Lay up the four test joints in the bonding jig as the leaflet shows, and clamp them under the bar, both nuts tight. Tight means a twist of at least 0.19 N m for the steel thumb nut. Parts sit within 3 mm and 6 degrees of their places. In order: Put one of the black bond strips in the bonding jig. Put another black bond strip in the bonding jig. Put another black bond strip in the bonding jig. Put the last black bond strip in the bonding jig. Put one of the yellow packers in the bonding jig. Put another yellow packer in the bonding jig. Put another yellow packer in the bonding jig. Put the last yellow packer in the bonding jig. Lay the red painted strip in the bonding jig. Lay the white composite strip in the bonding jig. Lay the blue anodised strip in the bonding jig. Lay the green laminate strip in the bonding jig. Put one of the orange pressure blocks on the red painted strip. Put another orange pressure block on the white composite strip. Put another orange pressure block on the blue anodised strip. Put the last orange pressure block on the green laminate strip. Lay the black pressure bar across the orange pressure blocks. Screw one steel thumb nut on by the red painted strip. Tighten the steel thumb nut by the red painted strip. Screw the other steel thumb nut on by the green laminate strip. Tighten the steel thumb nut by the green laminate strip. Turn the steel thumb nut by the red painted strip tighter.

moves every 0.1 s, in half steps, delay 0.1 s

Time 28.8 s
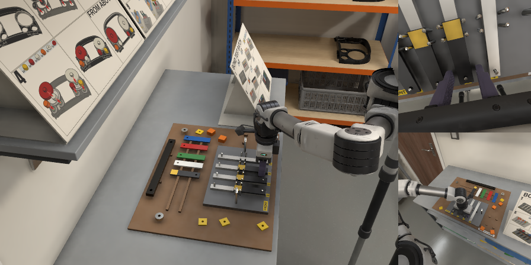C537 R548719489500600501519499598038e581632410

R462460501
R430458502
R408468502
R400482500
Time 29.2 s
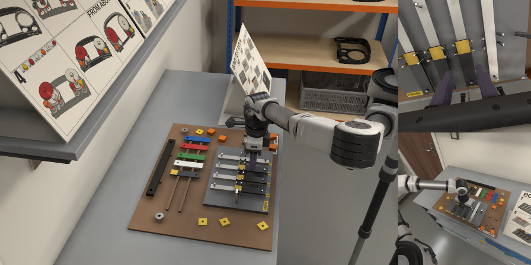C537 R538710490500600501519499598038e580629412

R395494497
R395500495498500500500
R391504497
R390510499
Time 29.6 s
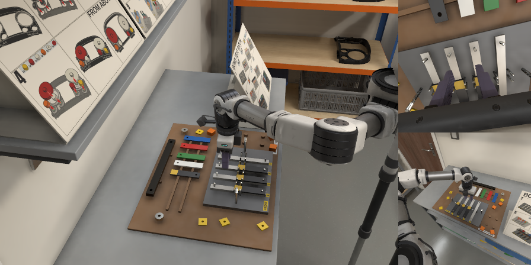C537 R516709489501600500519500598038e571632418

R396516499
R406520500
R436528497
R464532497
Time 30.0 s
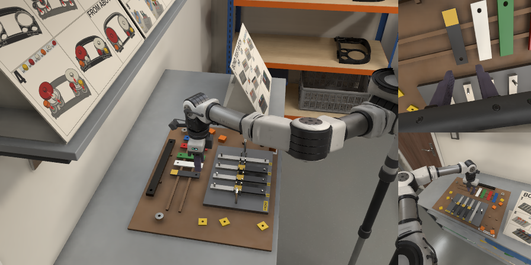C537 R495712489501600500519500598038e561638428

R486522497
R496508498
hold
hold
